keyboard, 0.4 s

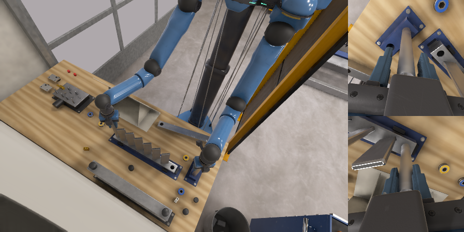R -278 889 488, 0 100 0, -99 0 -11, 24. L 216 889 252, 0 100 0, -99 0 -10, 46. Base. Camera 1884, 7 84 54, 100 -9 0

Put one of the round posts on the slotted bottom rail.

R> r3 z14 L> a1
